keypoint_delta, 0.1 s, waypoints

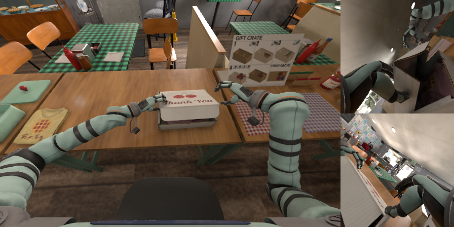R 207 345 327, -40 83 40, -42 -55 72, 45, tips 12 10 104, 17 68 105, 4 68 105. L -42 420 344, 58 66 47, -60 74 -30, 41, tips 13 -12 104, 18 -67 106, 3 -66 105. Base. Head 0 47. Camera 543, 0 82 57, 100 0 0

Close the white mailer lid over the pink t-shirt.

R476490493510504493517516494t499500500i500499500m500499500 L500501500509489505491510496t500497500i500505500m500500500 B500499500
